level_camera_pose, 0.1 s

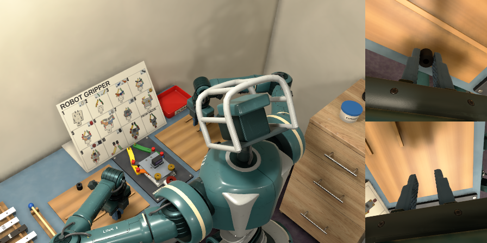R 111 1277 1250, 0 100 0, 67 0 -74, 28. L -186 1346 865, 0 100 0, 53 0 85, 21. Base. Camera 1386, 2 71 70, 100 -3 0
R528819563500600500567500426028 L454836466500600500553500585021 B500500500

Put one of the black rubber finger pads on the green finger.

L454828472500600500551500586012
